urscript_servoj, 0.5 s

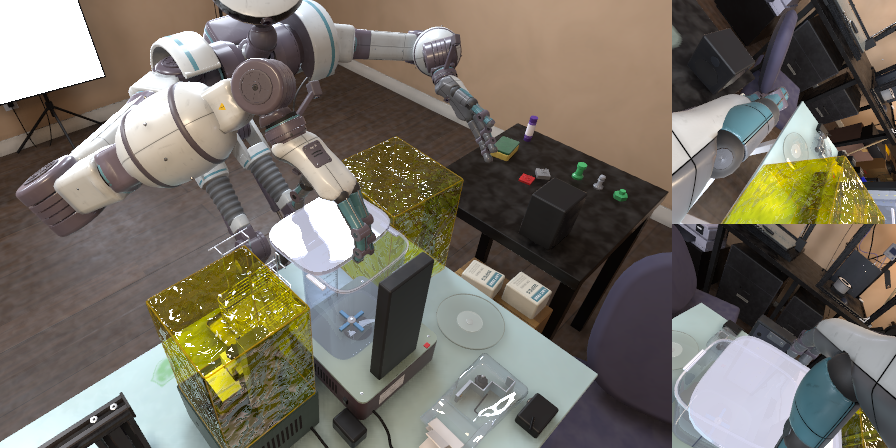R joints 126 57 -59 107 71 -92 42, 766 -288 374, 3 -1 -100, 100 5 3, 119, tips 21 -25 146, 30 138 149, 5 138 150. L joints 49 74 -1 138 71 -53 126, 629 221 289, 33 -91 -25, -77 -41 49, 35, tips 72 -128 91, 38 -177 120, 6 -189 125. Torso joints 288. Camera 1219 -683 934, -55 49 -68, 66 75 1
servoj([2.1953, 0.9941, -1.0371, 1.8677, 1.2386, -1.6048, 0.7276]) # right
rq_move(0) # right
set_thumb([0.021, -0.025, 0.146]) # right
set_index([0.030, 0.138, 0.149]) # right
set_middle([0.005, 0.138, 0.150]) # right
servoj([0.8572, 1.2845, -0.0145, 2.4149, 1.2316, -0.9214, 2.1937]) # left
rq_move(180) # left
set_thumb([0.072, -0.128, 0.091]) # left
set_index([0.038, -0.177, 0.120]) # left
set_middle([0.006, -0.189, 0.125]) # left
set_torso([0.288])

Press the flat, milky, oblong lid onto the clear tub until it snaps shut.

servoj([2.1599, 0.9408, -1.0562, 1.8631, 1.1832, -1.5764, 0.7740]) # right
set_thumb([0.020, -0.023, 0.147]) # right
set_index([0.030, 0.136, 0.150]) # right
set_middle([0.006, 0.137, 0.150]) # right
servoj([0.8573, 1.2849, -0.0138, 2.4165, 1.2313, -0.9220, 2.1951]) # left
rq_move(181) # left
set_index([0.038, -0.177, 0.119]) # left
